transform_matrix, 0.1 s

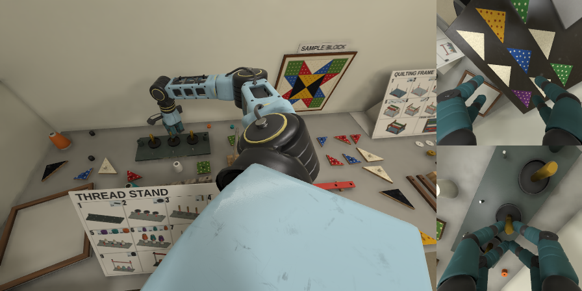R 486 -442 69, 0 0 -100, 91 -41 0, 7, tips 19 -12 130, 19 11 130, -19 4 130, -19 -5 130. L 434 316 313, 0 0 -100, 13 99 0, 80, tips 18 48 131, 19 -48 131, -19 -49 131, -19 48 131. Base. Head -64 52. Camera 86 -67 633, 27 -55 -79, -90 -44 0
right matrix: 0.412 0.911 0.005 0.486 0.911 -0.412 0.000 -0.442 0.002 0.004 -1.000 0.069; gripper: 0.007; thumb: 0.019 -0.012 0.130; index: 0.019 0.011 0.130; middle: -0.019 0.004 0.130; ring: -0.019 -0.005 0.130
left matrix: -0.992 0.127 0.001 0.434 0.127 0.992 -0.002 0.316 -0.002 -0.002 -1.000 0.313; gripper: 0.080; thumb: 0.018 0.048 0.131; index: 0.019 -0.048 0.131; middle: -0.019 -0.049 0.131; ring: -0.019 0.048 0.131
base: 0.000 0.000 0.000
head: -1.111 0.910

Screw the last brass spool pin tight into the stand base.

right matrix: 0.606 0.796 0.003 0.482 0.796 -0.606 0.000 -0.439 0.001 0.003 -1.000 0.068; gripper: 0.000; thumb: 0.019 0.012 0.117; index: 0.018 -0.025 0.104; middle: -0.019 -0.029 0.103; ring: -0.019 0.029 0.104
left matrix: -0.992 0.127 0.001 0.434 0.127 0.992 -0.001 0.316 -0.001 -0.001 -1.000 0.313; gripper: 0.081; middle: -0.019 -0.048 0.131
